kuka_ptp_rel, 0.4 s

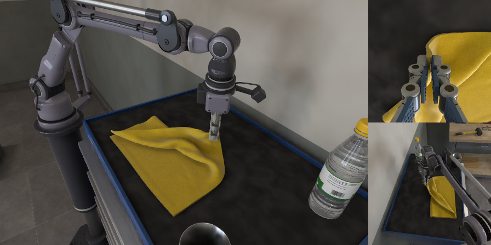R joints 15 40 94 8 93 -18, 567 -120 63, -1 14 -99, 6 -99 -14, 4. Camera 584 -611 424, -16 81 -56, 98 20 2

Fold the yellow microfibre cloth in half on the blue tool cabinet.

PTP_REL {A1 5.34, A2 1.90, A3 -2.90, A4 5.80, A5 1.26, A6 2.22}
GRIP(0.0)
